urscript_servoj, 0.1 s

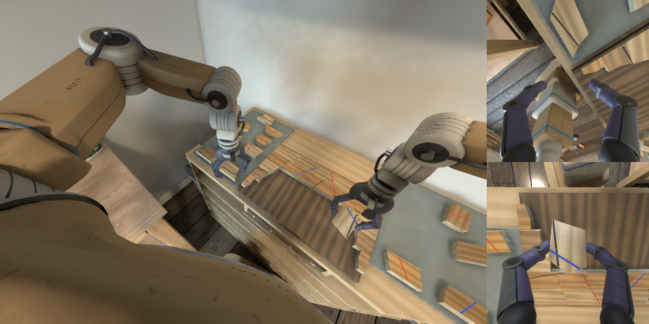R joints 97 16 -113 84 -71 19 84, 382 -174 108, -19 5 -98, 29 96 -1, 51, tips 0 -34 146, 0 34 146. L joints 98 29 -107 106 -75 3 -59, 374 218 126, 1 0 -100, 71 -71 1, 69, tips 0 43 146, 0 -43 147. Torso joints 600. Base. Camera 86 33 604, 57 27 -78, 43 -90 0
servoj([1.6897, 0.2877, -1.9709, 1.4684, -1.2394, 0.3361, 1.4712]) # right
rq_move(152) # right
set_thumb([0.000, -0.034, 0.146]) # right
set_index([0.000, 0.034, 0.146]) # right
servoj([1.7155, 0.5027, -1.8707, 1.8465, -1.3093, 0.0454, -1.0247]) # left
rq_move(116) # left
set_thumb([0.000, 0.043, 0.146]) # left
set_index([0.000, -0.043, 0.147]) # left
set_torso([0.600])
set_base([0.000, 0.000, 0.0000])

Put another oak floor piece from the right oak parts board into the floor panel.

servoj([1.6414, 0.2585, -1.8846, 1.4240, -1.2375, 0.3195, 1.7686]) # right
rq_move(182) # right
set_thumb([0.000, -0.015, 0.141]) # right
set_index([0.000, 0.006, 0.138]) # right
servoj([1.7189, 0.5034, -1.8689, 1.8487, -1.3117, 0.0486, -1.0233]) # left
rq_move(117) # left
set_thumb([0.000, 0.043, 0.145]) # left
set_torso([0.599])
set_base([0.000, 0.000, -0.0004])
